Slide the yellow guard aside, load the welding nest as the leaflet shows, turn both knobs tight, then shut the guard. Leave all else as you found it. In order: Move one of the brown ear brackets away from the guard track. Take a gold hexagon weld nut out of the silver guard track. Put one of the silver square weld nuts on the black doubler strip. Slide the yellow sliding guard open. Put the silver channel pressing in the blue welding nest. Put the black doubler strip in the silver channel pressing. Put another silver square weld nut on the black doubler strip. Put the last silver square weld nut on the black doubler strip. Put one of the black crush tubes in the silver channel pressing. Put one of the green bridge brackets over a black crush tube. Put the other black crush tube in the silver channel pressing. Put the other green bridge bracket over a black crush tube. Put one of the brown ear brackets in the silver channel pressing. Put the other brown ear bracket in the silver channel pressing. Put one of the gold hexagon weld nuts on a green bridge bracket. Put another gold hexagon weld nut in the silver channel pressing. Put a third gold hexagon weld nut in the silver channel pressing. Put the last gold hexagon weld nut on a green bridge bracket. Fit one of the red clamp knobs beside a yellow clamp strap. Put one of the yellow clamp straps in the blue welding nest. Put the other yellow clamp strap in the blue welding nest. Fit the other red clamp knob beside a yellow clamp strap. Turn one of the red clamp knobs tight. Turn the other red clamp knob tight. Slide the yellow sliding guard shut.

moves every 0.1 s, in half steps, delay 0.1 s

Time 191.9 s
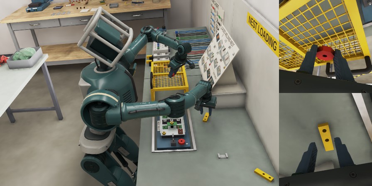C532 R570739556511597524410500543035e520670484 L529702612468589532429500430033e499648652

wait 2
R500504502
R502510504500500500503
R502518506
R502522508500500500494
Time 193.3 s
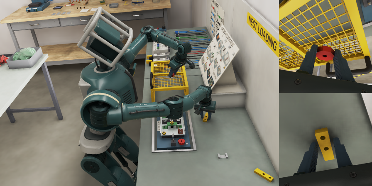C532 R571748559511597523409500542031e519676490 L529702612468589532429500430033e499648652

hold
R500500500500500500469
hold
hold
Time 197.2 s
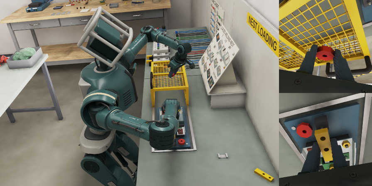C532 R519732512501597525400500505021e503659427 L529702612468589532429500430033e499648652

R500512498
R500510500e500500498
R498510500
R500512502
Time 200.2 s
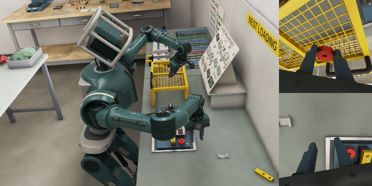C532 R547727490503600495402502481034e505653431 L529702612468589532429500430033e499648652

R577496441474482496500
R577496443474482494500
R581504448474482490500e517496532
R583514450476482488500
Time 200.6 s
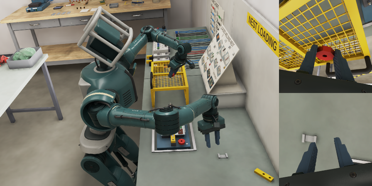C532 R563726477508597479405500468034e509652436 L529702612468589532429500430033e499648652

R585520450476480488500
R585522446476480488500
R585524448476482486500
R585526450476482486504
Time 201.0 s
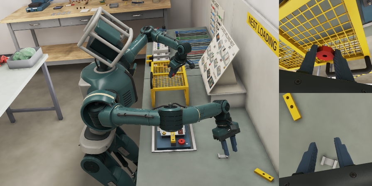C532 R579729468518592466410501456034e513654443 L529702612468589532429500430033e499648652

R585524452476480486500
R585522454476480486500
R583524458478482486497
R579526460480484488500
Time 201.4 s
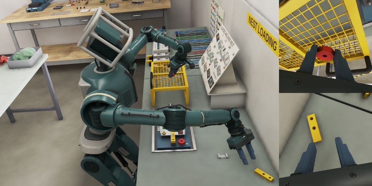C532 R597734458531583454417501445038e517661451 L529702612468589532429500430033e499648652

R561526465488490492500
R538524475
R518516486
hold
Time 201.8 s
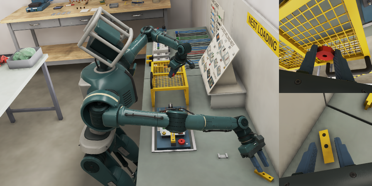C532 R609739450539577449421500439035e519672461 L529702612468589532429500430033e499648652

R502502502
hold
hold
hold
hold
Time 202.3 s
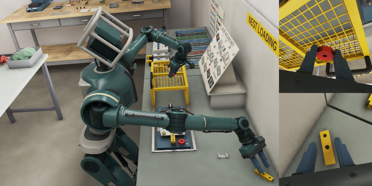C532 R610740450540577450421500439035e519673462 L529702612468589532429500430033e499648652

R500506498
R502512496500500500503
R502520496
R504524494498500500493
R504526494
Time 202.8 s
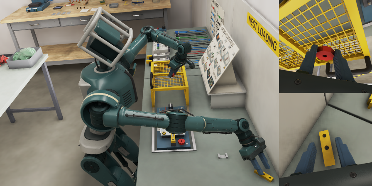C532 R610742449539577450421500439038e519675463 L529702612468589532429500430033e499648652

R506526496500500500493
R504520496500500500500
R504514496
R502508496
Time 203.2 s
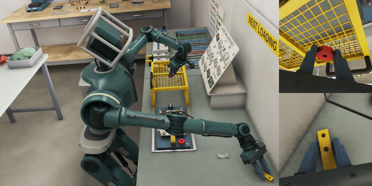C532 R611747448539577449421500439030e519681468 L529702612468589532429500430033e499648652

hold
R500502500500498500470
hold
hold
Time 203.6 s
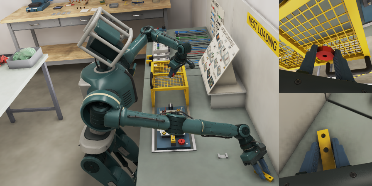C532 R612748448540576449421500438027e519683470 L529702612468589532429500430033e499648652

hold
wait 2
R494484504
R488466510
R482446522500496500500
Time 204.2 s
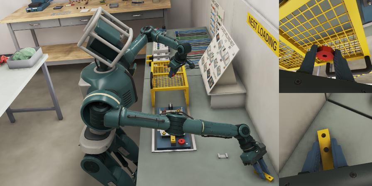C532 R611748448540577449422500438022e519681467 L529702612468589532429500430033e499648652

R473440537500488500500
R463448553500476500500
R455462563500468500500
R453472571500464500500e483440458
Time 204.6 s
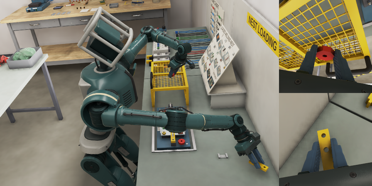C532 R607737454543576452425500433022e518665454 L529702612468589532429500430033e499648652

R453474573500462500500
R455472571502462500500
R453472569502462500500
R453472571500462500500
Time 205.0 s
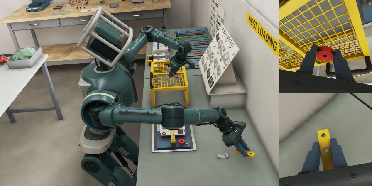C532 R597732468554576464445500416022e514654446 L529702612468589532429500430033e499648652

R453474573500462500500
R453472573500462500500
R453472573500462500500
R453474573500462500500e490470498
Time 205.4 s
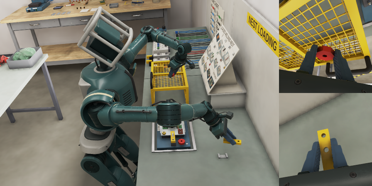C532 R585725485562576483473500404022e511648442 L529702612468589532429500430033e499648652

R455478575500462502500
R454484579500464502500
R454488581502464500500
R452492583500462500500
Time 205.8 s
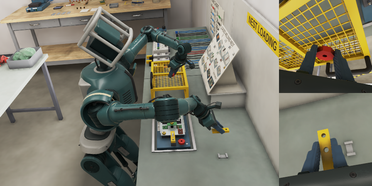C532 R576721500564577500500500400022e509643442 L529702612468589532429500430033e499648652

R450494585500462500500
R450496587500462500500
R450498585500464500500e509492528
R450496587502464500500
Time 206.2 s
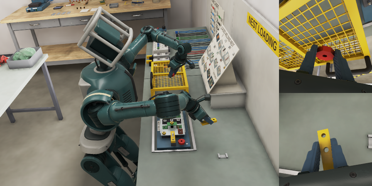C532 R565720518562577517526500404022e511642446 L529702612468589532429500430033e499648652

R450494587502462500500
R448496585500462500500
R448498583500462500500
R450498585500464500500e511494544
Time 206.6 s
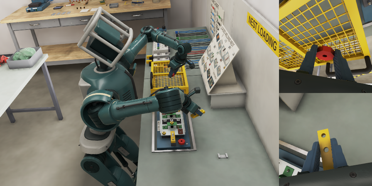C532 R555719536555576533551500414022e513641453 L529702612468589532429500430033e499648652

R450498583500464500500
R453498575500462500500
R453500565502462500500
R457502557502462500500
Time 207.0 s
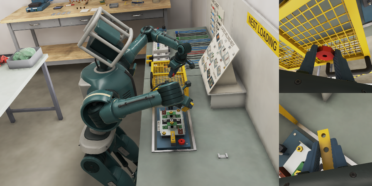C532 R544719553544577546572500431022e515640462 L529702612468589532429500430033e499648652

R457504553500462500500e501488536
R459504553500464500500
R457506553500464500500
R455506549500462500500e493478550
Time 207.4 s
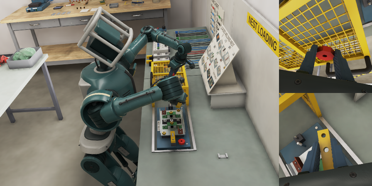C532 R535720564530576557588501453022e515638469 L529702612468589532429500430033e499648652

R455504549500462500500
R459516547500462500500e493488556
R465530545500464500500e505518546
R477538536502470500500
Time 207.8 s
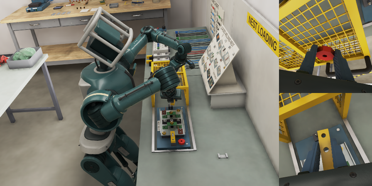C532 R527721574516576562597500475022e514634481 L529702612468589532429500430033e499648652

R487534526502478498500e522560502
R492520512
R498506504500496500500
R500498500
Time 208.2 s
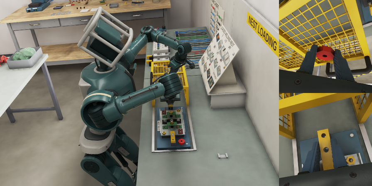C532 R522728580504576565600500494022e517643483 L529702612468589532429500430033e499648652

hold
hold
R500500502e502508498
R500502506
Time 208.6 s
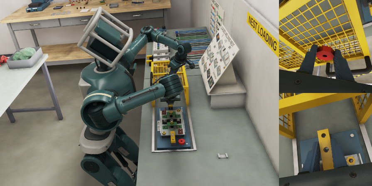C532 R522728580503576565600500495022e517644483 L529702612468589532429500430033e499648652

R500502508e506520496
R500502508
hold
hold
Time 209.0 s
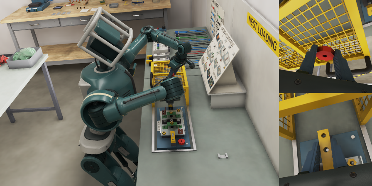C532 R522729582503576565600500495022e518647482 L529702612468589532429500430033e499648652

hold
R502500500
R502502500
R500504500
R500504500
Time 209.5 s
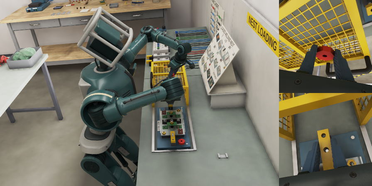C532 R523729582503576565600501495022e518648483 L529702612468589532429500430033e499648652

R500504502
R500506502
R500508500
R500508500
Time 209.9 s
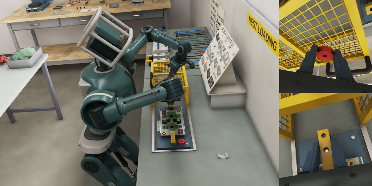C532 R523730582503576565600500495022e518648483 L529702612468589532429500430033e499648652

R500506500
R498502500
hold
hold
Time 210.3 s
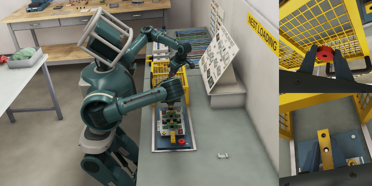C532 R523732582503576565600500494022e518649484 L529702612468589532429500430033e499648652

R500502500
R500504500
R500508500
R500510500
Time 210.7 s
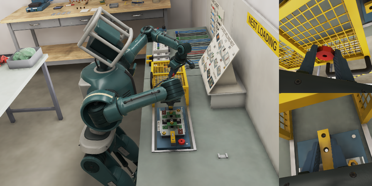C532 R522732582503576565600500495022e519649484 L529702612468589532429500430033e499648652

R500510500
R500510500
R500512500
R500514502
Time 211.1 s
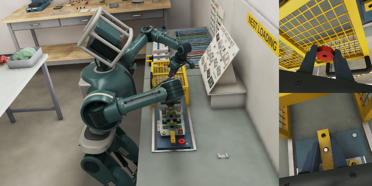C532 R522734582503576565600501495022e519650484 L529702612468589532429500430033e499648652

R500514500
R500514500
R500510500
hold
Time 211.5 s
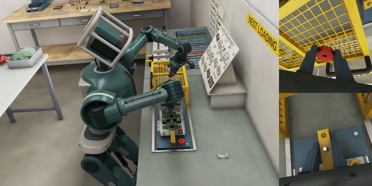C532 R522738582503576565600501495022e519652485 L529702612468589532429500430033e499648652

hold
R500502500500500500515
R500502500500500500506
hold
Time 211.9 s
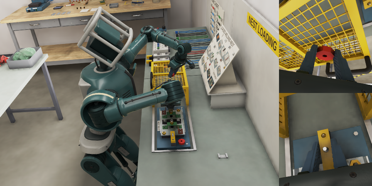C532 R522738582503576565600500495027e519653485 L529702612468589532429500430033e499648652

hold
hold
hold
R500480498
R500462496
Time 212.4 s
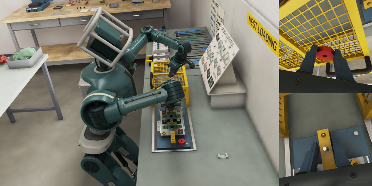C532 R522738582503576565600501495028e519653485 L529702612468589532429500430033e499648652

R502448484496504500500
R503448472494510502505
R505460458490520504500
R507476446486528506504
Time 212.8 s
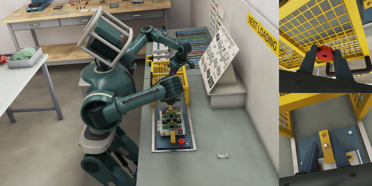C532 R523728578506578563599501490028e518645481 L529702612468589532429500430033e499648652

R509486438482532508500
R509488436482532508505
R509488438484530508500
R509488438484530508500e480460484 L500500498
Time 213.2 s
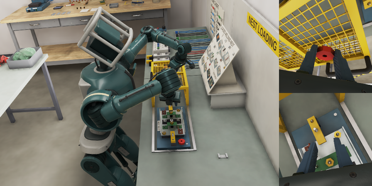C532 R524725567514584552595503470033e514635477 L529702612468589532429500430033e499648652

R507486438482530508500 L496500488500498500500
R505486438482530506500 L494498476500494500500
R505486436482532506500 L491500460500488500500
R507490434484532508504 L487500448500486500500
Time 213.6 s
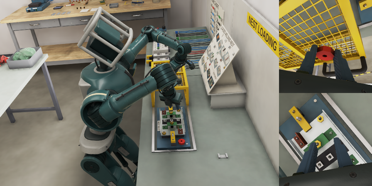C532 R526722554519591538586502450033e510627473 L528702609468589531430500428033e500648651

R505494436486530510500 L487502440500484500500e529482471
R503500436488530514504 L489502438500484500500
R501506438490530516500 L489500438500484500500
R503510440490532516500 L489502440498484500500
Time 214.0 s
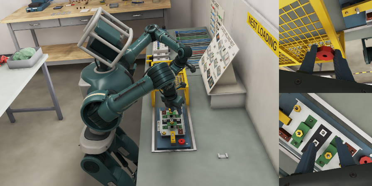C532 R527720539519596522571502429038e508623468 L526703596464589528440501420033e506644645

R503512440490532514500e496496480 L489506442498484500500
R503510440490530514500 L489510446500484500500
R501510440490530516500 L491518456500486500500
R499510442490532516503 L495530466500486500500
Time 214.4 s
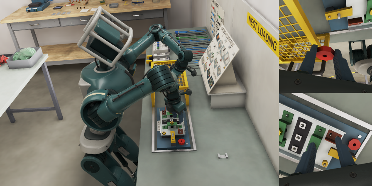C532 R528722526513598512553503415038e507623462 L524704584462589523449501414033e512643639

R501510442490532516500 L496542478498486500500
R501510442490530514500e494504478 L496550488498486500500
R503520444492526512500 L496556494500486500500e508518498
R503530448494520510500e505524474 L498558496500486500500
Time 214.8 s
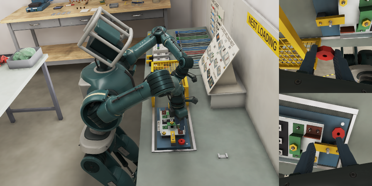C532 R528725514504600503532501405041e506625457 L523713580459589519458500409033e515646636

R503538462496512506500e513540468 L500560496500490500500
R502540476e515546472 L500558498
R502524490 L500546500
R500508496500500500500 L500534500
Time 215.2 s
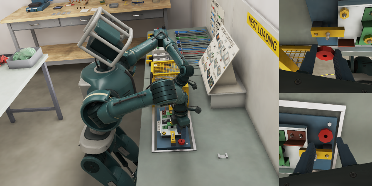C532 R529732508500600500525500403041e508631451 L523724579458589517463500407033e518650635

R500500500 L500518500
hold
hold
hold
R500504502e502508496
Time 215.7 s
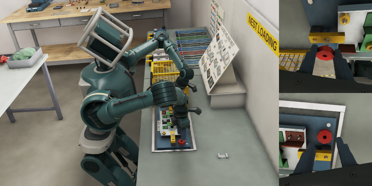C532 R529733507500600500525500403041e509633450 L523729579458589517463500407033e518653635

R500508502 L502500498
R500516500e508522492 L502502496
R498520500500498500500 L500504498
R500522500
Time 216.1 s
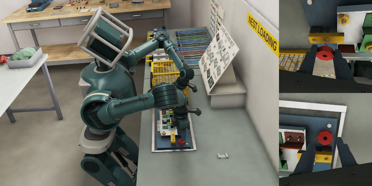C532 R529734507500600500525500403041e509635450 L523729579458589517463500407033e519653634

R500520502e506520500 L498504500
R500520500
R500520498e506526492 L500502500
R500520500500498500500 L502502500
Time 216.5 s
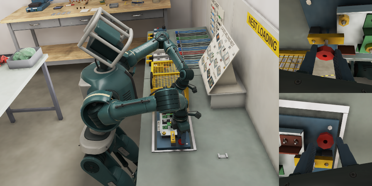C532 R529739507500600500526500404041e511639449 L523729579458589517463500407033e519653634

R500520500e508526492 L500506500
R500516500 L500506500
R500512500 L500504500
L500504500
